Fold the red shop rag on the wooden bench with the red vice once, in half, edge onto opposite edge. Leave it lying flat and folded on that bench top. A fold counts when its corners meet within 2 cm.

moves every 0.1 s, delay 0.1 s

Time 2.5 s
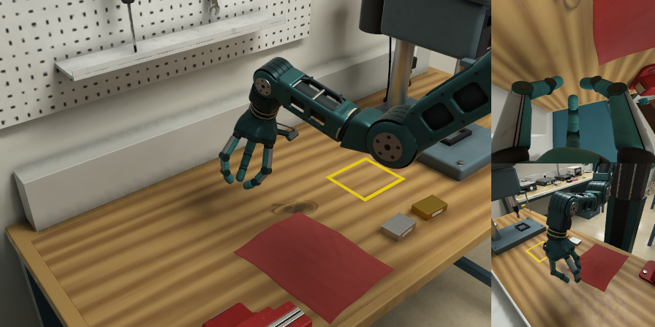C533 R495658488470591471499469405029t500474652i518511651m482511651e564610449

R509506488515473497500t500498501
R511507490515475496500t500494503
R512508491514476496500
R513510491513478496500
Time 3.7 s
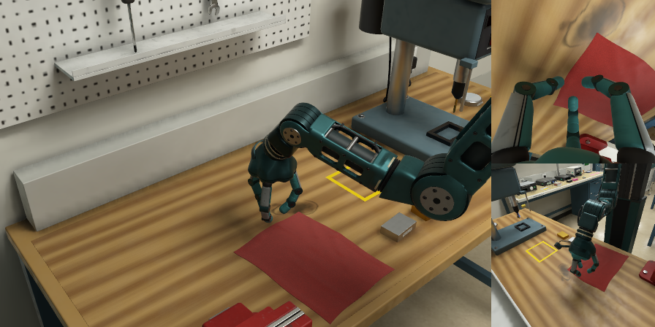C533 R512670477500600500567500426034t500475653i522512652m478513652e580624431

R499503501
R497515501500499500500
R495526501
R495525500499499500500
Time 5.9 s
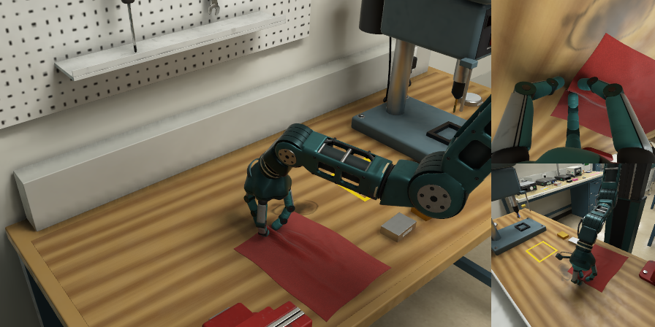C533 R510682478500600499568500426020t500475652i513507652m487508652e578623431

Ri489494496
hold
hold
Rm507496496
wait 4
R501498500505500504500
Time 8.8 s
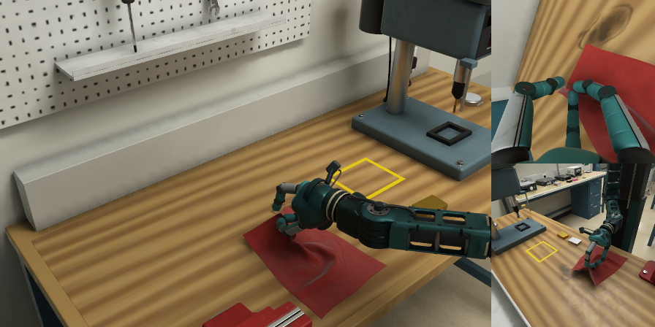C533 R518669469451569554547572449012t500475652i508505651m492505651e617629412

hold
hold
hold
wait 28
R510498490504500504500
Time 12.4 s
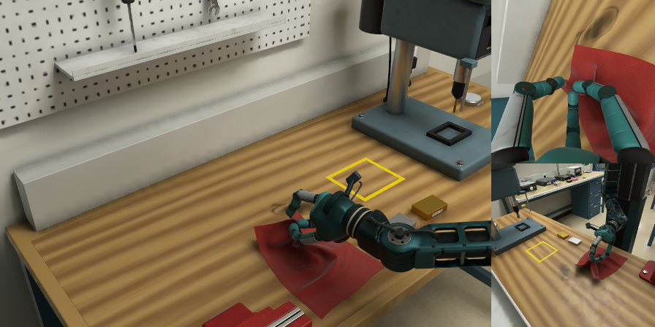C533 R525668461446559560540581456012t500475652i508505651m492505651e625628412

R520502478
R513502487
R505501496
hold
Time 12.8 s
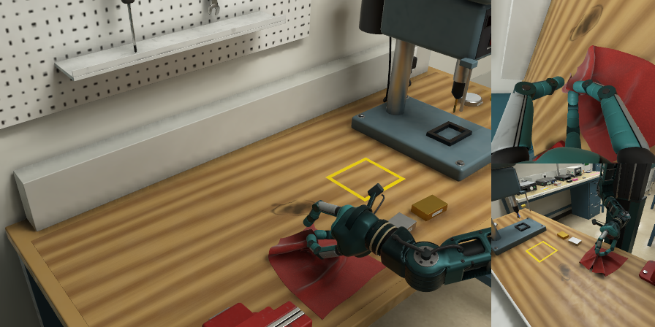C533 R532668454445557561538582458012t500475652i508505651m492505651e632626417

hold
hold
hold
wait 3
R509503487
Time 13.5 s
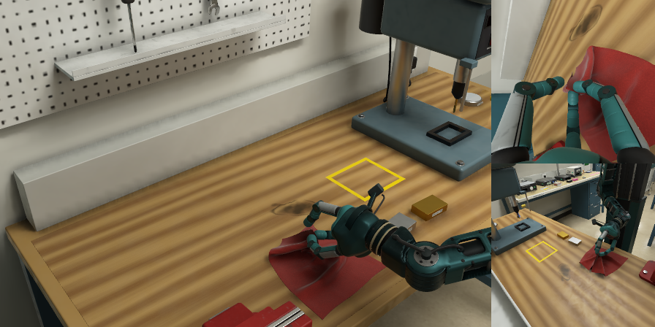C533 R532668454445557561538582457012t500475652i508505651m492505651e632626417

R519506476499499499500
R525508472498499498500
R526509473498500498500
R525511474498500498500
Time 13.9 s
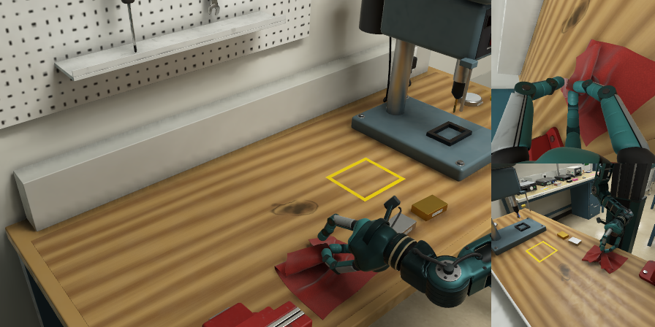C533 R540670444445559559540581457012t500475653i508505651m492505651e634625425

R523511476498500497500
R514507485
R505503494
hold
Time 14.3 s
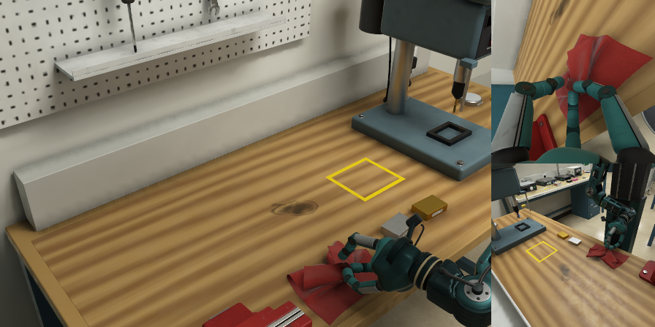C533 R547674436446561558542579455012t500475653i508505651m492505651e629624436

R501500500
hold
hold
hold
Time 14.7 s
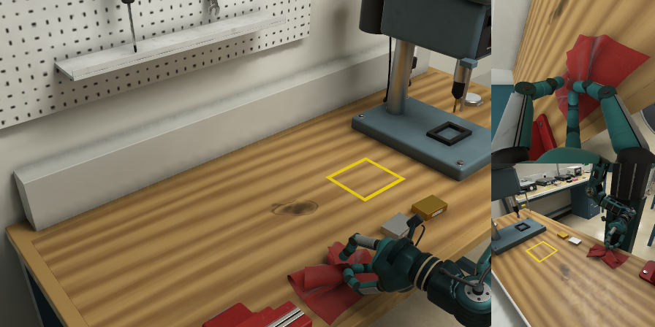C533 R548674436447561558542579455012t500475653i508505651m492505651e629624436

R490494511500500501500
R480488522501500502500
R476486528
R474487528500500500500
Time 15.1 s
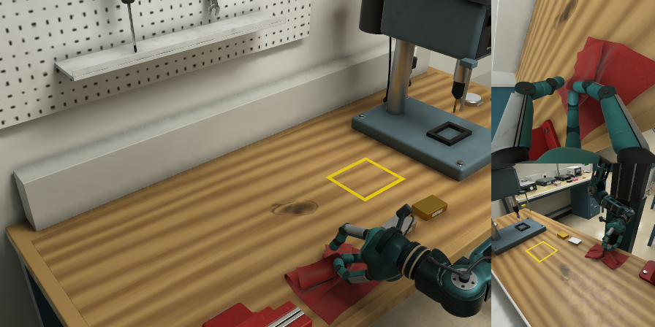C533 R542671442446561559541580455012t500475653i508505651m492505651e633624431

R473488529498500498500
R472490529496500497500
R473494529493500494500
R473497529491500491500
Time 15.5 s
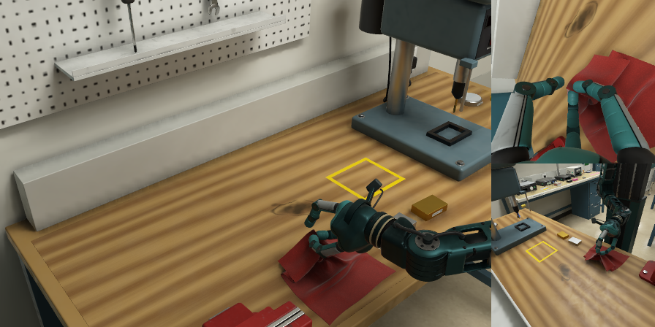C533 R532667454449565556544576451012t500475653i508505651m492505651e633625417

R473498529489500490500
R474499528488500490500
R476501526488500489500
R479504522487499488500
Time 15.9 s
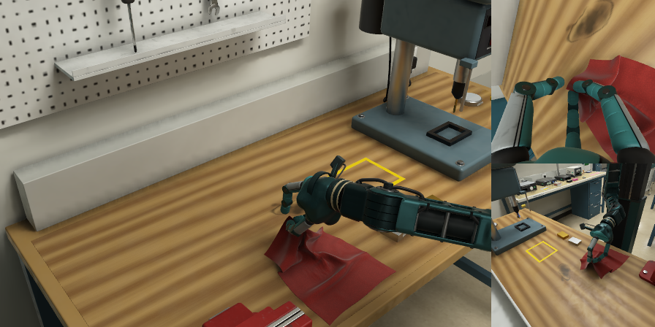C533 R521667466460581544554559440012t500475653i508505651m492505651e619629411

R482507519487499488500
R483508518487500488500
R483509518487500488500
R483510518487500488500
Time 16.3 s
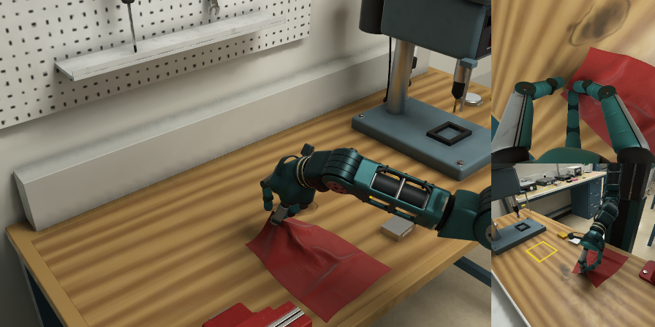C533 R514671474475593527562537431012t500475653i508505651m492505651e601629417

R483511517488500488500
R483512517488500488500
R483516519487500489500
R483518519488500490500
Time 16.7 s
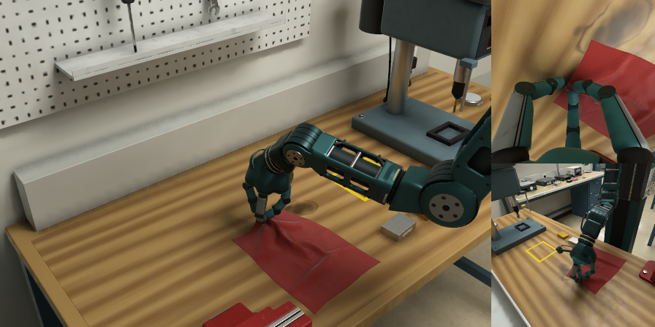C533 R507676481492599509567512426012t500475653i508505651m492505651e583625428

R489512512493500494500
R496504504
R501500500500500500500
hold
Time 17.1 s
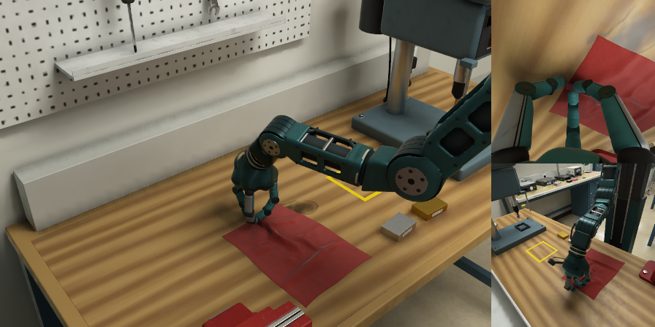C533 R503681485500600499567500426012t500475653i508505651m492505651e571619437

hold
hold
hold
R500502500
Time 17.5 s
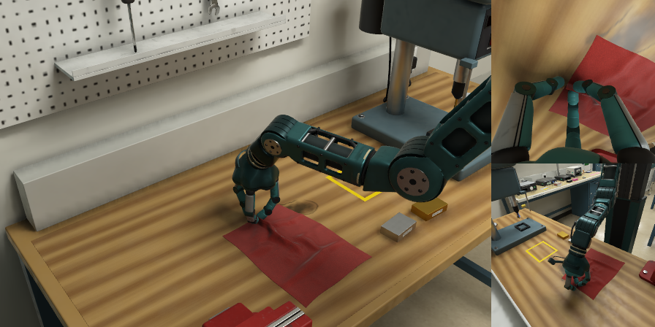C533 R504680485500600500567500426012t500475653i508505651m492505651e571619437

R500503499
R501503499
R500502500
R500502500
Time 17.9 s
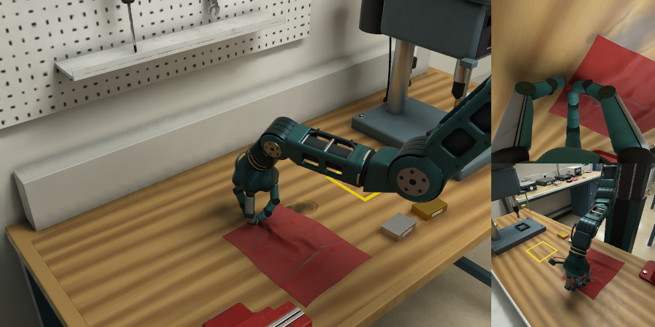C533 R504681485500600500567500426012t500475653i508505651m492505651e571619437

R500502500
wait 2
Ri509505499m490506500
hold
Ri510506500m489506501
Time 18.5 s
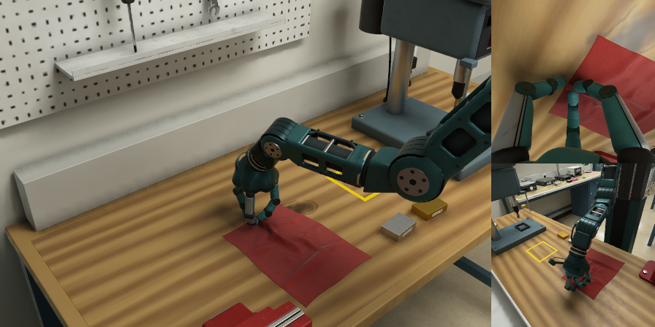C533 R503682485500600500567500426015t500475652i510506650m490506650e571619437

Ri513508502m488507502
Ri510506502
hold
hold
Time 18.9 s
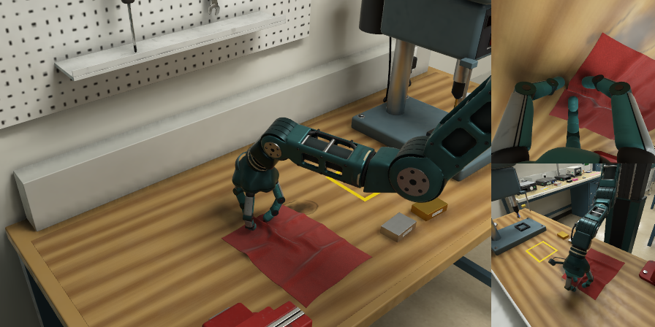C533 R504682485500600500567500426035t500475652i523513652m478513652e571619437

hold
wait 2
R501491499t500491500i505503501m495503501
R502484498500500499500t500484500i511506501m489507501
R501486499t500485500i511506500m489506500
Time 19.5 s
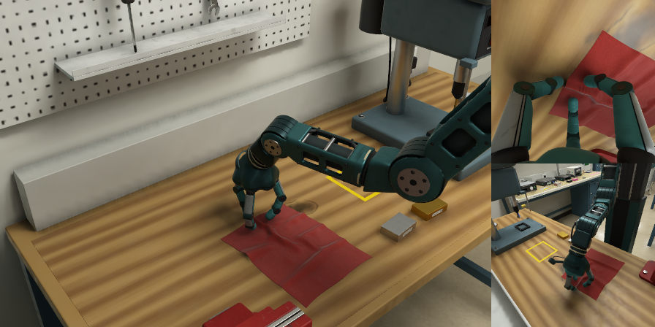C533 R504679485500600500567500426043t500470653i526515652m474515652e571619437

Rt500492500i507504500m493504500
Rt500498500
hold
R501500499
R509500491
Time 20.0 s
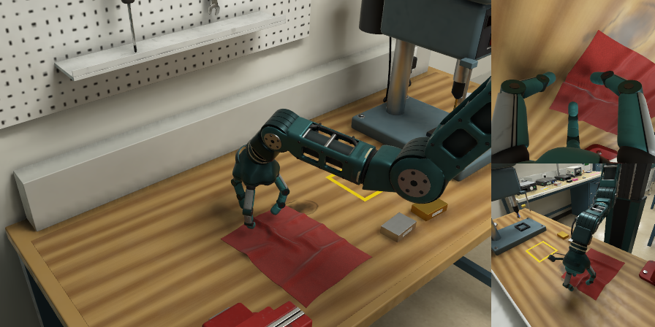C533 R504677484501600500567500426064t500459653i535520652m465520653e572619436

R519500482500499500500
R524499478
R525499478
R524500478
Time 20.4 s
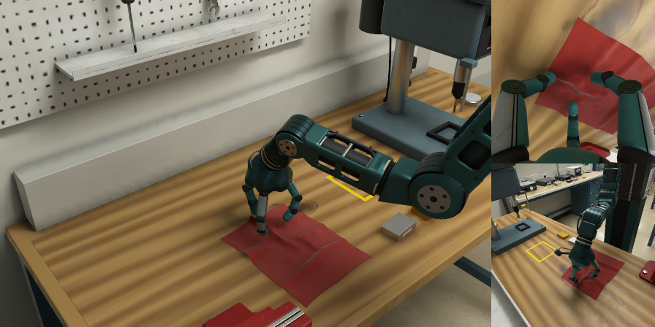C533 R512677477500600500568500427064t500459653i535520652m465520653e579623431

R522500479
R513500487
hold
hold
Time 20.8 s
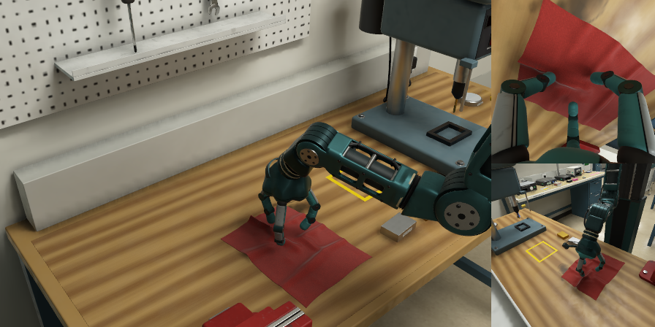C533 R519676470500600500568500427064t500459653i535520652m465520653e588627425

hold
hold
hold
Rt500477500i514508500m486508500
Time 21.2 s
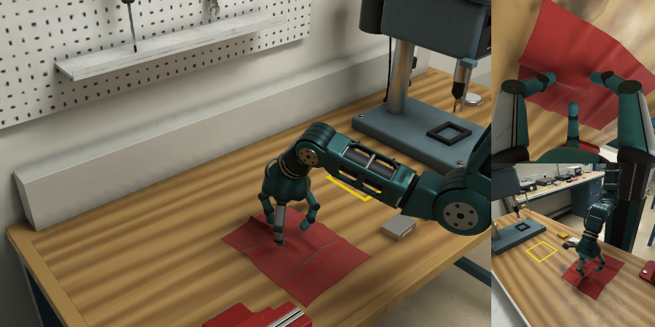C533 R519677470501600500568500427064t500459653i535520652m465520653e588627425

Rt500479501
Rt500471498
Rt500475496
Rt500479496
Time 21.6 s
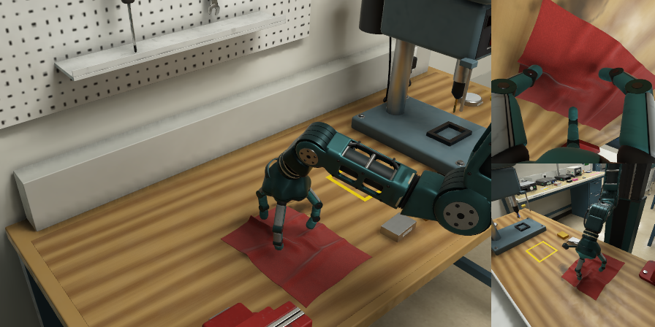C533 R519677470501600500568500427101t500433653i548527653m453527653e588627425

Rt500485497
Rt500488497
Rt500490497
Rt500490497
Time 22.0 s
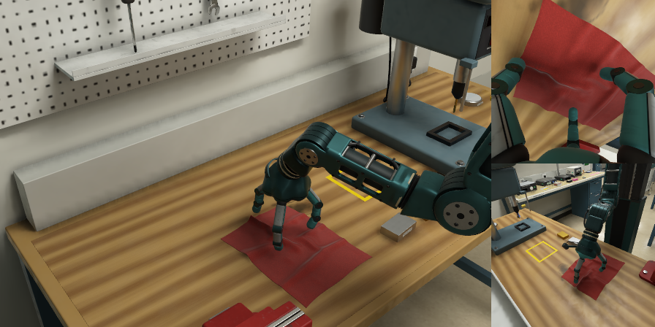C533 R519677470501600500568500427117t500411648i548528652m452528653e588627425

Rt500491497
Rt500492497
Rt500492496
R501501500t500492496
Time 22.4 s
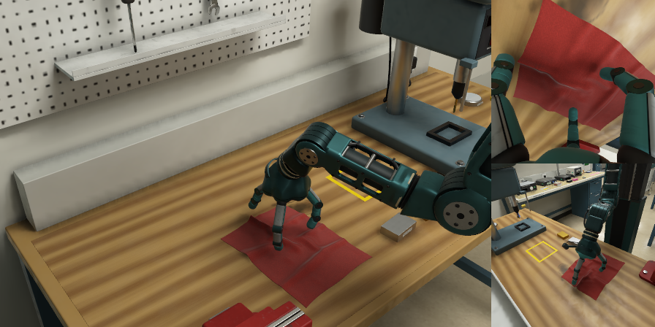C533 R519677470501600500568500427124t500400644i548528652m452528653e588627425

R501506500500500501500t500493496
R501511500
R501510500
R500507500500501500500
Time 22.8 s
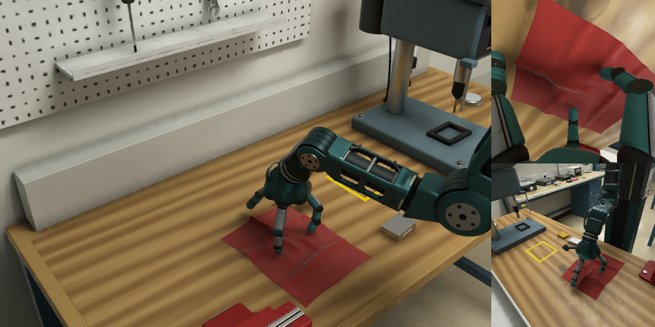C533 R519680470500600500568500427129t500392640i548528652m452528653e588627425

Rt500501500
R500501500
hold
Rt500501500
hold
R500501500
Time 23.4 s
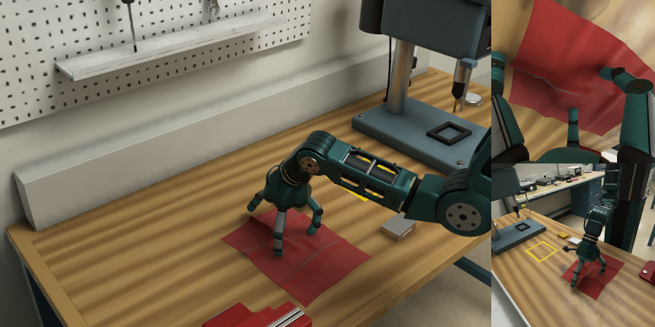C533 R519681470500600500567500426129t500394640i548528652m452528653e589627425

R500502500
R500503500t500499500
hold
hold
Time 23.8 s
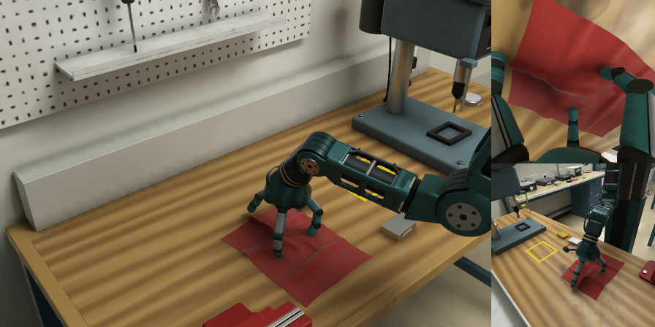C533 R519681470500600500567500426129t500394640i549528652m452528653e589627425

R500502500
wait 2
Ri512507500m488507500
hold
Rm488507500
